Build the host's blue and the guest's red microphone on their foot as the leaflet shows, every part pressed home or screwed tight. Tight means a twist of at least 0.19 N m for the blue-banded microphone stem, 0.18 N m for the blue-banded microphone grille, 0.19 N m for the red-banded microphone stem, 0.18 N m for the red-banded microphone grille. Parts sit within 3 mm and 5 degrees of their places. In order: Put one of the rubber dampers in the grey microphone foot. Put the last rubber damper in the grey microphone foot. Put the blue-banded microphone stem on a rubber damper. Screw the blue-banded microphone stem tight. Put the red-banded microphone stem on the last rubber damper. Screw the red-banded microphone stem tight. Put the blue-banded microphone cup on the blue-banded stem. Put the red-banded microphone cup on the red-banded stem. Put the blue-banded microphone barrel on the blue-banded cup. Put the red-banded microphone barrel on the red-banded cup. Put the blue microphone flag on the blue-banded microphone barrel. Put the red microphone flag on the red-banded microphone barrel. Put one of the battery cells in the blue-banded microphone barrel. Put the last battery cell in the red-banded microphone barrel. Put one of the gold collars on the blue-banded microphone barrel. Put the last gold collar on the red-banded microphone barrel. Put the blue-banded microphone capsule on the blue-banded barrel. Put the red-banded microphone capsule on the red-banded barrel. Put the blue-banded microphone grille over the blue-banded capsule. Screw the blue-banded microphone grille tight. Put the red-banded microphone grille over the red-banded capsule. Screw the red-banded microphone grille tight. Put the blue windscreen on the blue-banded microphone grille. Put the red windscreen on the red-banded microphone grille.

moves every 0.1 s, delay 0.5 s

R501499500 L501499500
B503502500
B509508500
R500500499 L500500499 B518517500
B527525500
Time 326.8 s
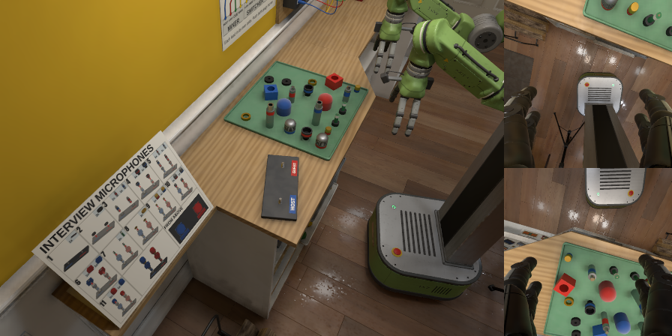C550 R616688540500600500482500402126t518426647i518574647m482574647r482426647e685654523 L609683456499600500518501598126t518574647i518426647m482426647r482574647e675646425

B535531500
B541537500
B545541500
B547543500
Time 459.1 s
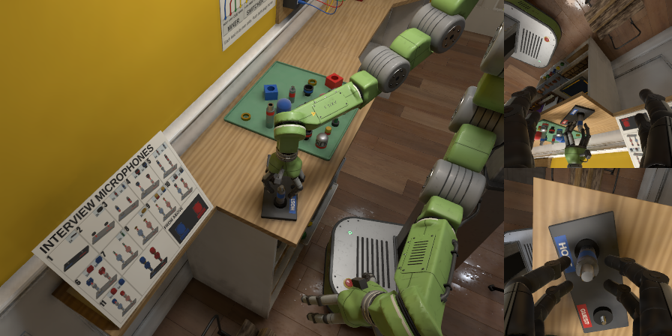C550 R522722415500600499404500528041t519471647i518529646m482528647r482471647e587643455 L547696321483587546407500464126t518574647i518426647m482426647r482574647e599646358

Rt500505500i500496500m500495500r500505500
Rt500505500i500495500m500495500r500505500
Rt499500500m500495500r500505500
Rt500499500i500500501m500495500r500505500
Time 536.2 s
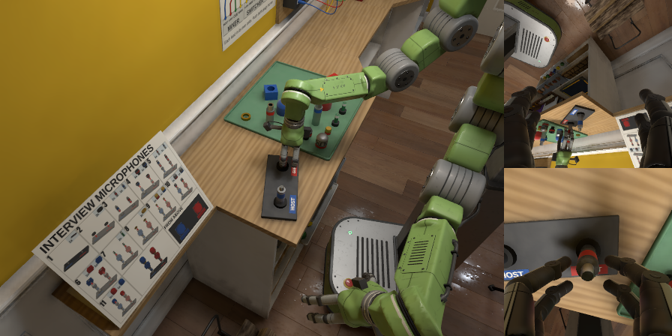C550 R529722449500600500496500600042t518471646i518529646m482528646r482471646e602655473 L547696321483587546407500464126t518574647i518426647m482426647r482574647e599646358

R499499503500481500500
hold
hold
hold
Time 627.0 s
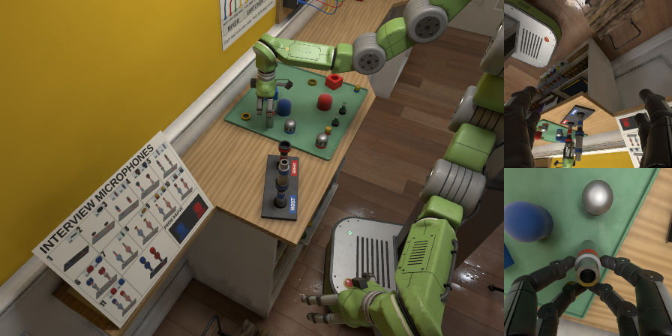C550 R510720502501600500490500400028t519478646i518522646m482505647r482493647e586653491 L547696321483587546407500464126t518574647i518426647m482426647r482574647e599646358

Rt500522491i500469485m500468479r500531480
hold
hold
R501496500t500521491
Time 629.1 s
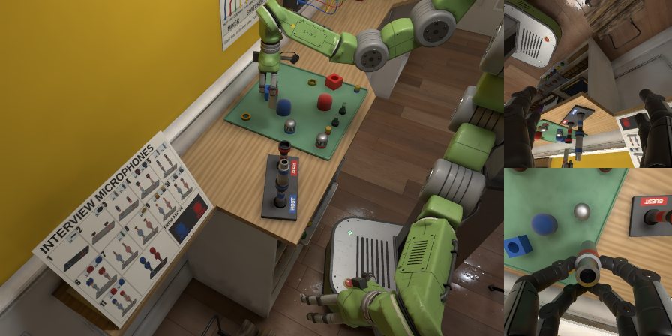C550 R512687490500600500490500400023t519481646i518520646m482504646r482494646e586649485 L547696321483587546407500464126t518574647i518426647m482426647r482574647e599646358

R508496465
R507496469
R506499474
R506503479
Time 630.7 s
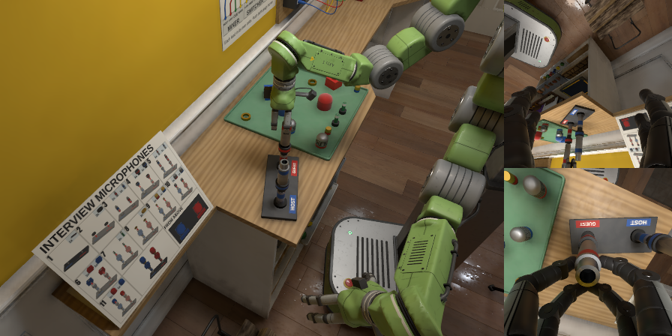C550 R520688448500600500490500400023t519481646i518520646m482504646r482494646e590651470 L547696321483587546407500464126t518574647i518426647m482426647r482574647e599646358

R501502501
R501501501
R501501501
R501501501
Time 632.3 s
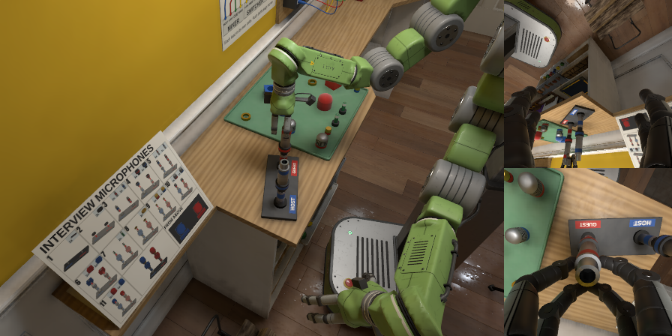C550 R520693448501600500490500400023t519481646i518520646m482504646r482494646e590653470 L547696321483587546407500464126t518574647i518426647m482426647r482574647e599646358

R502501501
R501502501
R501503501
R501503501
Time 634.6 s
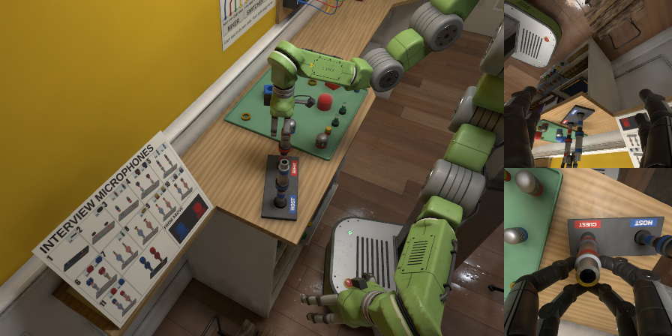C550 R520695448500600500490500400023t519481646i518520646m482504646r482494646e591654471 L546696321483587546407501464126t518574647i518426647m482426647r482574647e599646358

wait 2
Rt500513495i500480492m500480489r500520489
Rt500502499i500496499m500496498r500504498
Rt500499500i500501500m500501500r500499500
Rt500499500i500501500m500501500r500499500
Rt500498500i500501500m500501500r500499500
Rt500498500i500502500m500502500r500498500
Rt500492500i500507500m500510500r500490500
Rt500490501i500512500m500519500r500481500
Rt500493500i500509500m500520500r500482500
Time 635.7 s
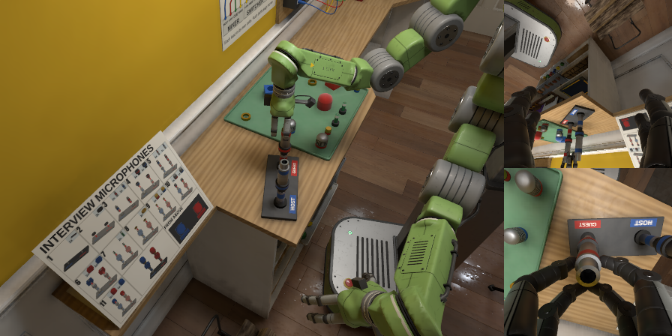C550 R520695449500600500490500400027t519479646i518522646m482506647r482492647e591654471 L547696321483587546407500464126t518574647i518426647m482426647r482574647e599646358

Rt500498500i500503500
Rt500502500i500498500
Ri500496500
hold
hold
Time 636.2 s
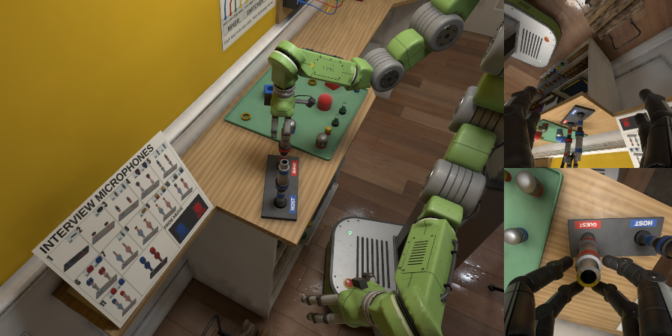C550 R520695449501600500490500400044t519470647i518531647m482518647r482480647e591654471 L547696321483587546407500464126t518574647i518426647m482426647r482574647e599646358

hold
R501494501t500496500i500504500m500505500r500495500
R501488501t500490500i500509500m500510500r500490500
R501483500t500488500i500511500m500512500r500488500
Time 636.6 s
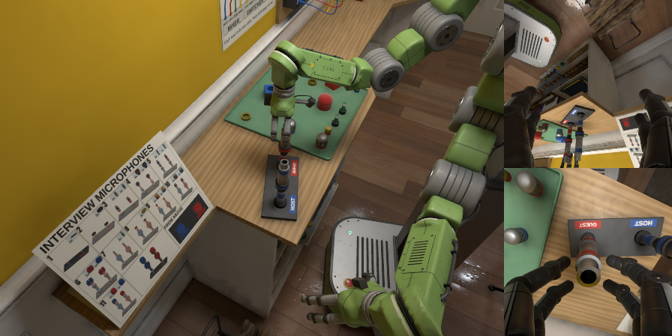C550 R520695449501600500490500400043t519471647i518530647m482528647r482472647e591654471 L547696321483587546407500464126t518574647i518426647m482426647r482574647e599646358

R501480501500499500500
R501476502500498500500i500505500
R501474506500498500500
R500480519500498500500
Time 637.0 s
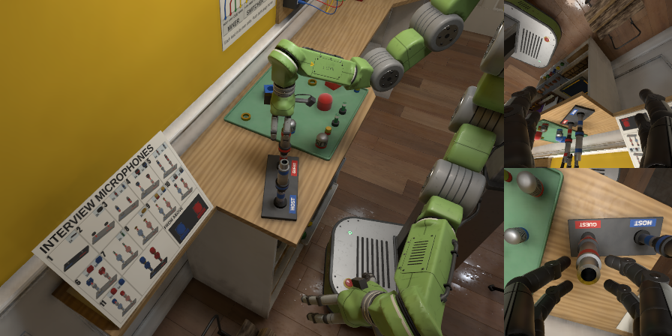C550 R520692449500600500490500400049t519467647i518532647m482532647r482468647e591653470 L547696321483587546407500464126t518574647i518426647m482426647r482574647e599646358

R501491532500498500500
R500500543500498500500
R499505547500498500500
R499509548500498500500
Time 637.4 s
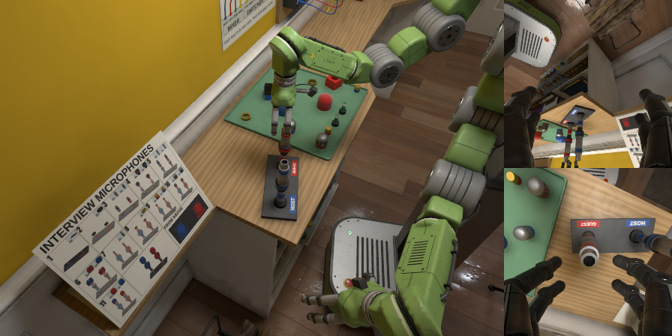C550 R520683449500600500493500400065t519459647i518540647m482541647r482459647e589648470 L547696321483587546407501464126t518574647i518426647m482426647r482574647e599646358

R501513547500498499500
R501515546501498500500
R500515545501498500500
R501516545501498500500
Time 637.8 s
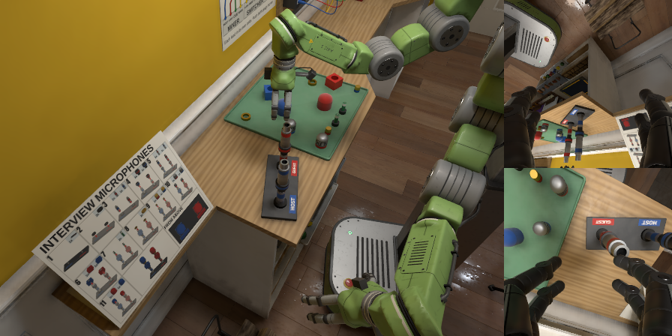C550 R519681466500600500496500400066t519459647i518541647m482541647r482459647e590648477 L547696321483587546407500464126t518574647i518426647m482426647r482574647e599646358

R501517546
R500518546500498501500
R499518545500498501500
R499517545501498501500
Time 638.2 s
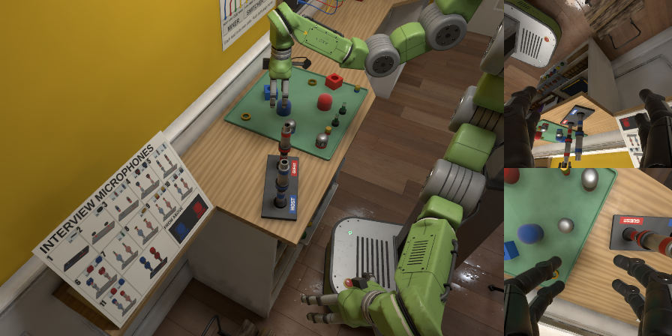C550 R519688486501600499499499400066t519459647i518541647m482541647r482459647e591651485 L547696321483587546407500464126t518574647i518426647m482426647r482574647e599646358

R499517544501498500500
R500517544501498500500
R500517544500498501500
R500518545500498501500
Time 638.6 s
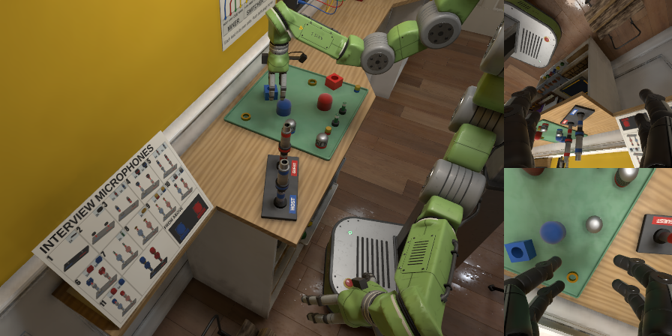C550 R518696505501600499502499400066t519459647i518541647m482541647r482459647e591653492 L547696321483587546407500464126t518574647i518426647m482426647r482574647e599646358

R500518545501498501500
R500519542501498501500
R500521537
R500525528501498501500
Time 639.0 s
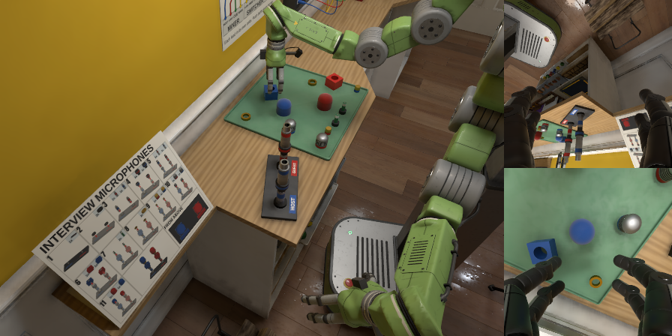C550 R517704524501600499505499400066t519459647i518541647m482541647r482459647e589652500 L547696321483587546407500464126t518574647i518426647m482426647r482574647e599646358

R500528518
R500527509501498501500
R500523504
R501519501501498501500
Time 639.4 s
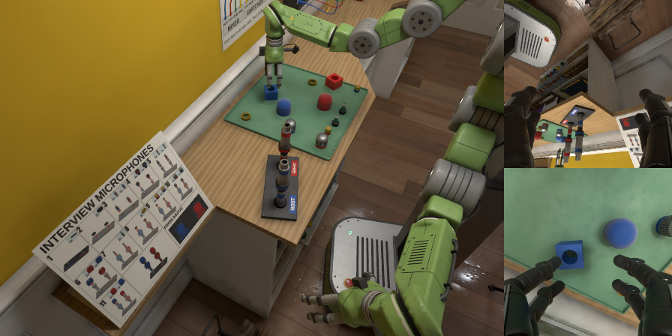C550 R517713542501600499508499400066t519459647i518541647m482541647r482459647e585648508 L547696321483587546407500464126t518574647i518426647m482426647r482574647e599646358

R501515500
R501511499500499500500
R501506499
hold
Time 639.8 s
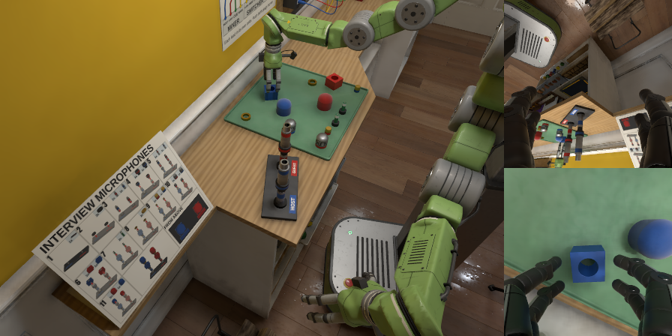C550 R517724548501600500510499401066t519459647i518541647m482541647r482459647e582646512 L547696321483587546407500464126t518574647i518426647m482426647r482574647e599646358

R501500500
hold
hold
hold
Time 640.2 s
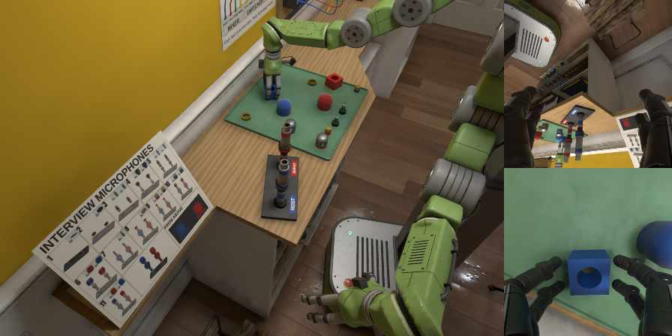C550 R517729548501600500512500401066t519459647i518541647m482541647r482459647e581644513 L547696321483587546407500464126t518574647i518426647m482426647r482574647e599646358

hold
R501500499
Re498491500
Re498491500
Re498493501
hold
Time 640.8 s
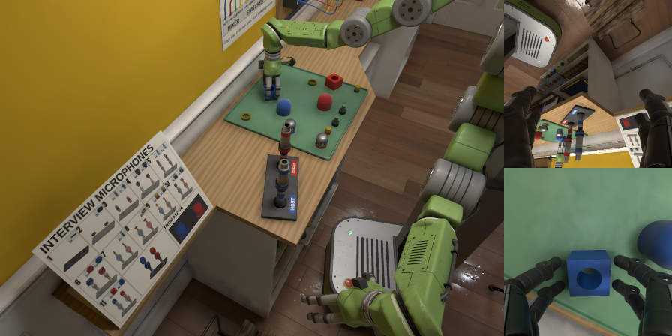C550 R517730548501600500512500401066t519459647i518541647m482541647r482459647e581644513 L547696321483587546407500464126t518574647i518426647m482426647r482574647e599646358

hold
Rt500505500i500495500m500495500r500505500
hold
Rt500505500i500495500r500505500
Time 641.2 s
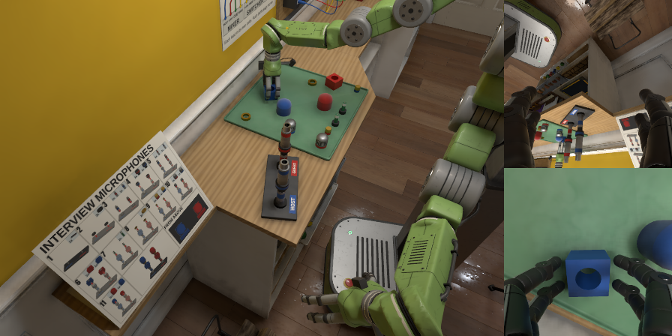C550 R517730547501600500512500401066t519459647i518541647m482541647r482459647e580643513 L547696321483587546407500464126t518574647i518426647m482426647r482574647e599646358

Rt500505500i500495500m500495500r500505500
Rt500505500i500495500m500495500r500505500
Rt500505500i500495500m500495500r500505500
Rt500505500i500495500m500494500r500505500
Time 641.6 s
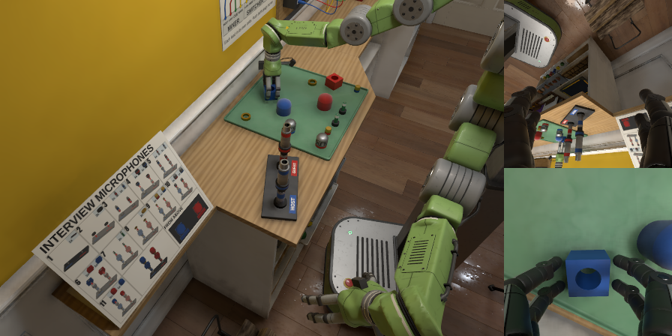C550 R516730547501600500512500401059t519462647i518538647m482538647r482462647e580642513 L547696321483587546407500464126t518574647i518426647m482426647r482574647e599646358

Rt500501500i500498500m500498500r500502500
Rt500508498i500488497m500488497r500512497
Rt500515496i500478494m500478494r500522494
Rt500520494i500472491m500472491r500528491
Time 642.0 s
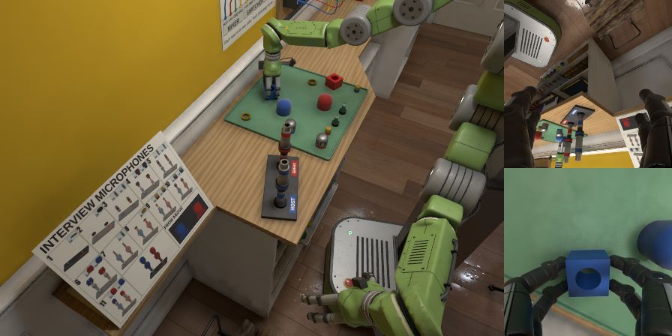C550 R516730547501600500512500401049t519468647i518533647m482532647r482468647e580642513 L547696321483587546407500464126t518574647i518426647m482426647r482574647e599646358

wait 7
R501496500
R501492499
R502488499
R502484499500501500500
R501478500
R501473500500502500500
R502468498
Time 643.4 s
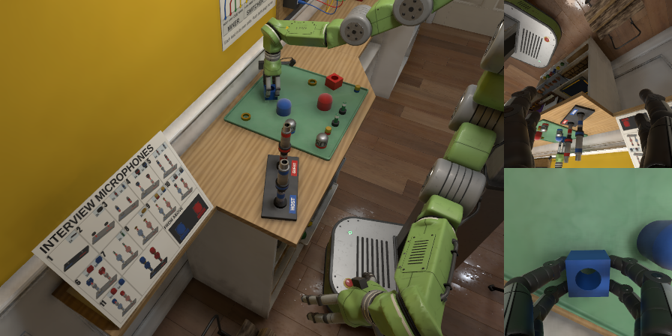C550 R516729547501600500512500401046t519469646i518531646m482531646r482469646e581643513 L547696321483587546407500464126t518574647i518426647m482426647r482574647e599646358

R502464493500501500500
R502463484499502500500
R502465474499502499500
R502469464500502499500
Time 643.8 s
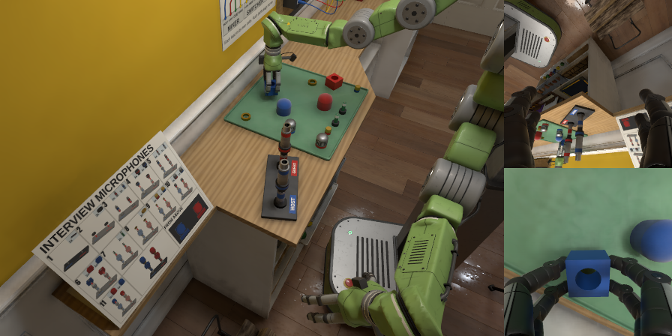C550 R517721547500600500511500401046t519469646i518531646m482531646r482469646e583645511 L547696321483587546407500464126t518574647i518426647m482426647r482574647e599646358

R502472458
R502475455499501499500
R502476454499502499500
R502477454
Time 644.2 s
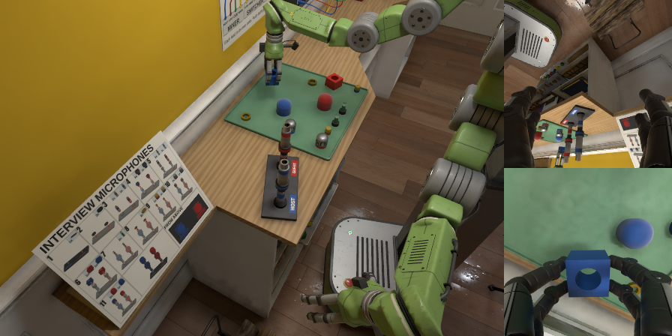C550 R517706542499600500508500400046t519469646i518531646m482531646r482469646e586647507 L547696321483587546407500464126t518574647i518426647m482426647r482574647e599646358

R501477454499501499500
R501476454499502499500
R502477454
R502478454499502499500
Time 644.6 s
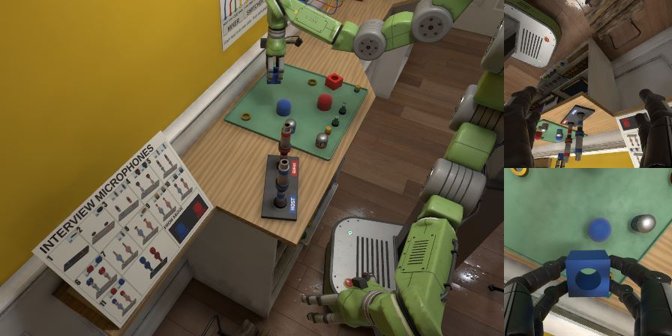C550 R517694524500600501506501400046t519469646i518531646m482531646r482469646e589648498 L547696321483587546407500464126t518574647i518426647m482426647r482574647e599646358

R502479454
R502482452499501500500
R503485451499501500500
R503488452500502499500
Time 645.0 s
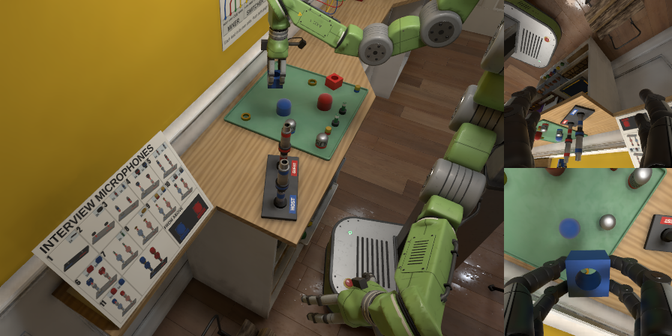C550 R518684504500600501503501400046t519469646i518531646m482531646r482469646e590646490 L547696321483587546407501464126t518574647i518426647m482426647r482574647e599646358

R503491452500502499500
R503494450499502500500
R503497450
R503499450499501500500
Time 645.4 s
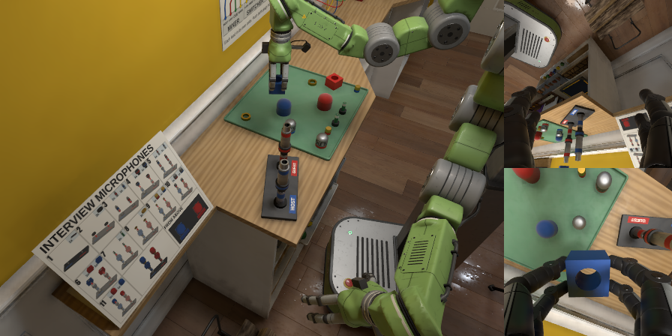C550 R518676483500600500501500400046t519469646i518531646m482531646r482469646e590642483 L547696321483587546407501464126t518574647i518426647m482426647r482574647e599646358

R503500450499502500500
R503500449
R503499450499501500500
R503498452499502500500
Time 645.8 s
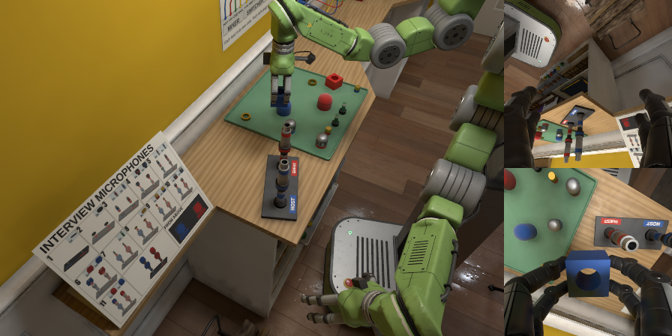C550 R519673462500600501498501400046t519469646i518531646m482531646r482469646e589639474 L547696321483587546407500464126t518574647i518426647m482426647r482574647e599646358

R503498455
R503498460499501501500
R503498465499501501500
R503500471499502501500
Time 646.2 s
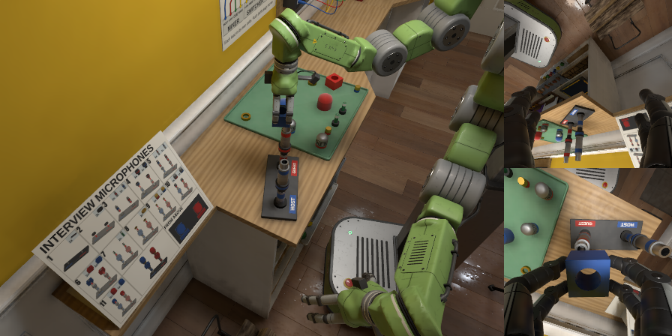C550 R520673439501600501496501400046t519469646i518531646m482531646r482469646e586638464 L547696321483587546407500464126t518574647i518426647m482426647r482574647e599646358

R503503476
R502507484
R501510492499501500500
R502508498
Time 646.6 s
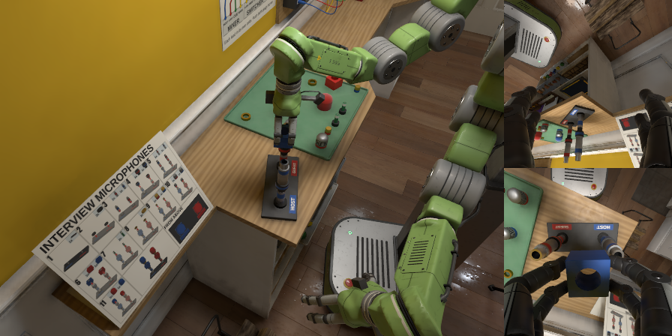C550 R521673420501600500493500400046t519469646i518531646m482531646r482469646e583637455 L547696321483587546407500464126t518574647i518426647m482426647r482574647e599646358

R502505501
hold
hold
hold
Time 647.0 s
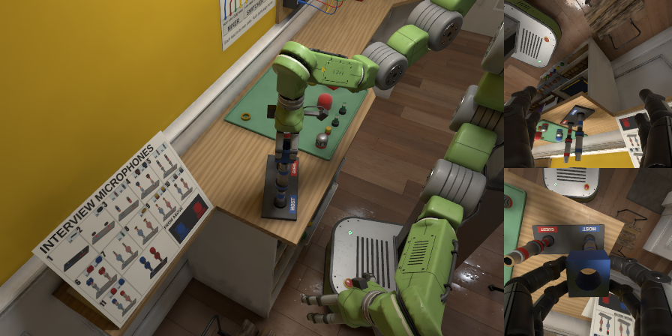C550 R521675411501600500492500400046t519469646i518531646m482531646r482469646e582638451 L547696321483587546407500464126t518574647i518426647m482426647r482574647e599646358

hold
hold
hold
R502499502
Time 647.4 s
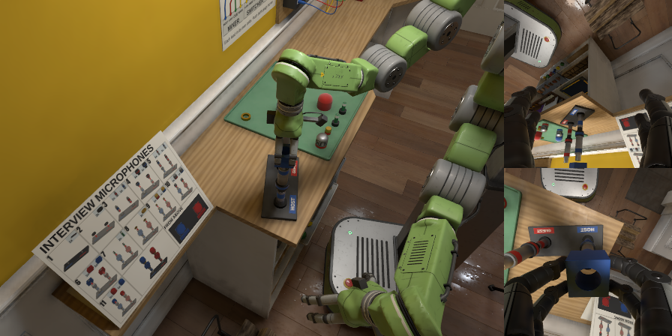C550 R521677410501600500491500400046t519469646i518531646m482531646r482469646e583639451 L547696321483587546407500464126t518574647i518426647m482426647r482574647e599646358

hold
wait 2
R501500501
R501503501
R502504501
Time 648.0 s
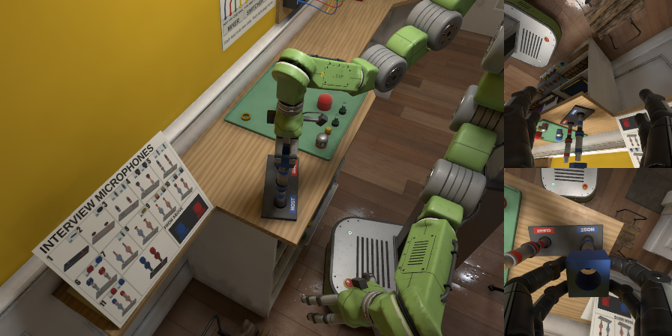C550 R521677411501600500491500400046t519469646i518531646m482531646r482469646e583639451 L547696321483587546407500464126t518574647i518426647m482426647r482574647e599646358

R502505501
R502505501
R502505501
R502504501
R501505501
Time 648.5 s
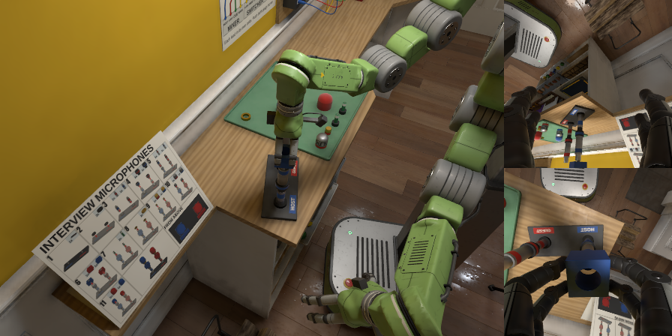C550 R521679411501600500491500400046t519469646i518531646m482531646r482469646e583640451 L547696321483587546407500464126t518574647i518426647m482426647r482574647e599646358

R501504501
R502503501
R501502501
R501502501
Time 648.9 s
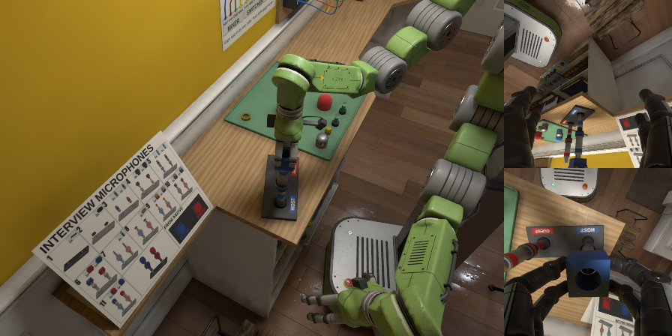C550 R521681411501600500491500400046t519469646i518531646m482531646r482469646e583641451 L547696321483587546407500464126t518574647i518426647m482426647r482574647e599646358

R502501501
R502501501
R501501501
R501502501
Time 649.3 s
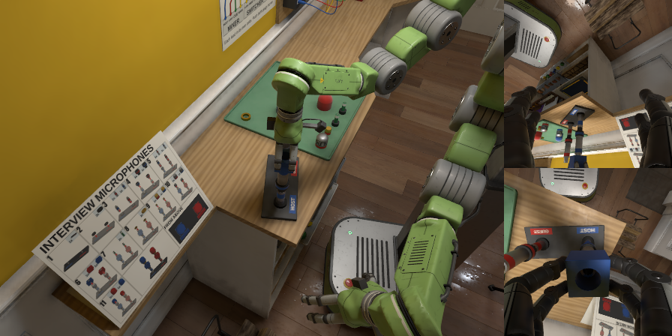C550 R521683411501600500491500400046t519469646i518531646m482531646r482469646e584642451 L547696321483587546407500464126t518574647i518426647m482426647r482574647e599646358

R501503501
R502504501
R502504501
R501505501
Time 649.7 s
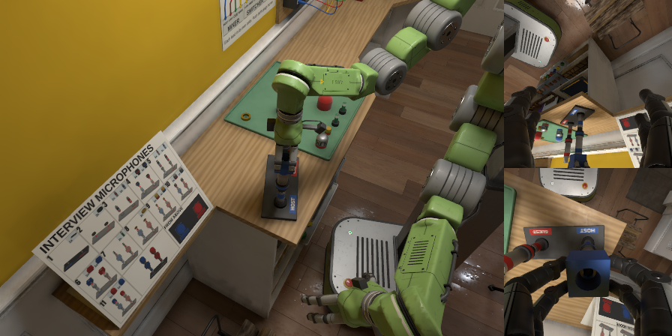C550 R521684411501600500491500400046t519469646i518531646m482531646r482469646e584642452 L547696321483587546407500464126t518574647i518426647m482426647r482574647e599646358

R501505501
R501504501
R501504501
R502505501
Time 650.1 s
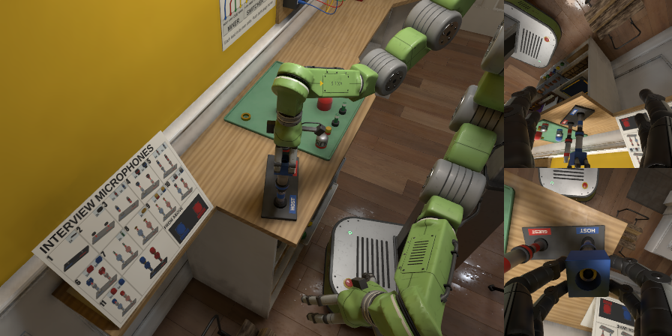C550 R521686411501600500491500400046t519469646i518531646m482531646r482469646e584643452 L547696321483587546407500464126t518574647i518426647m482426647r482574647e599646358

R502505501
R502505501
R501504501
R501505501
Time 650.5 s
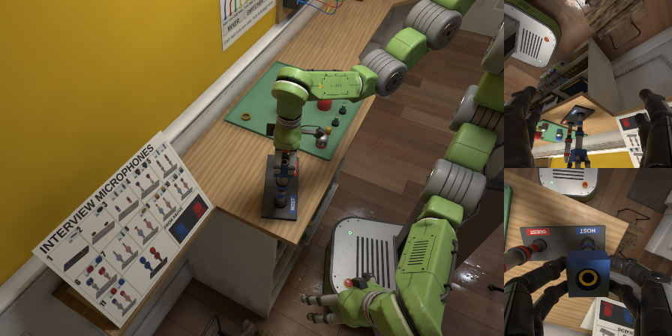C550 R521689411501600500491500400046t519469646i518531646m482531646r482469646e584643452 L547696321483587546407500464126t518574647i518426647m482426647r482574647e599646358

R501505501
R502505501
R501504501
R501505501
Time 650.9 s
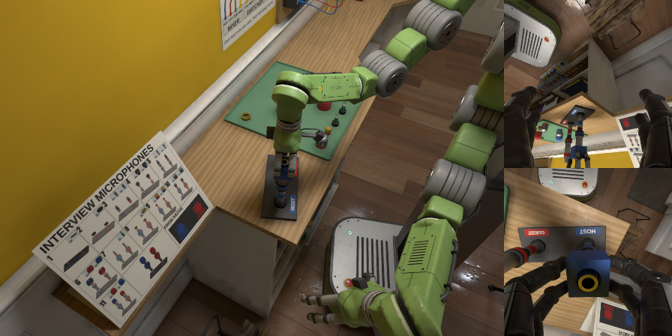C550 R521691411501600500491500400046t519469646i518531646m482531646r482469646e585644452 L547696321483587546407500464126t518574647i518426647m482426647r482574647e599646358

R501505501
R502505501
R502504501
R502505501
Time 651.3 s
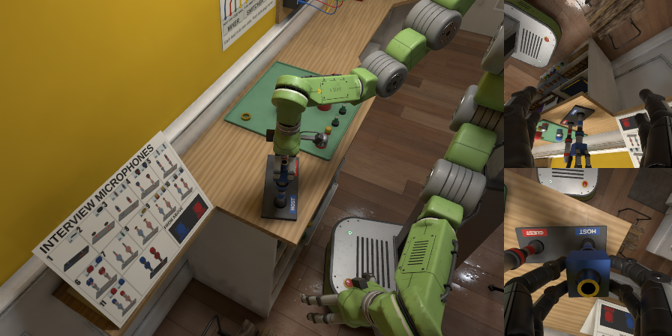C550 R521694411501600500491500400046t519469646i518531646m482531646r482469646e585645452 L547696321483587546407500464126t518574647i518426647m482426647r482574647e599646358

R502505501
R501504501
R501503501
R501503501
